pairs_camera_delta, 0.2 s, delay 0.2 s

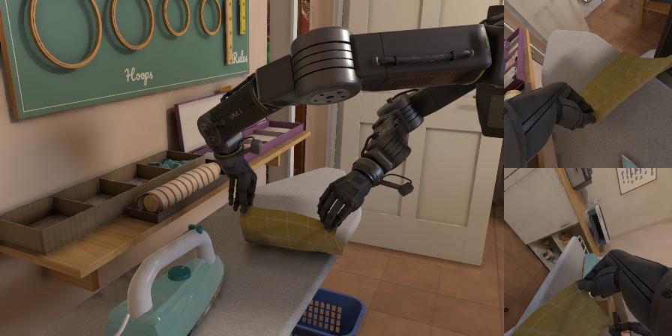R 158 115 862, -49 82 29, -47 3 -88, 0, tips 15 36 105, 14 43 106, 4 40 106, -10 36 101, -23 39 91. L -15 87 951, -2 100 1, -42 0 -91, 0, tips 12 -36 105, 16 -45 106, 5 -41 107, -11 -38 102, -23 -40 92. Base. Camera 1366, 0 -95 -30

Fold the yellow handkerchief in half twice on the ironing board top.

R: position x=-6 y=+6 z=-21 thumb thumb_x=+0 thumb_y=+22 thumb_z=-10 index index_x=+3 index_y=-14 index_z=-6 middle middle_x=+0 middle_y=-6 middle_z=-3 ring ring_x=+0 ring_y=+0 ring_z=+0 little little_x=+0 little_y=+0 little_z=+0 | L: position x=+5 y=+3 z=-6 grip=+1 thumb thumb_x=+4 thumb_y=-23 thumb_z=-10 index index_x=+0 index_y=+14 index_z=-6 middle middle_x=-1 middle_y=+8 middle_z=-5 ring ring_x=+0 ring_y=+0 ring_z=+0 little little_x=+0 little_y=-1 little_z=+0 | base forward=+0 left=+0 turn_left=+0.0
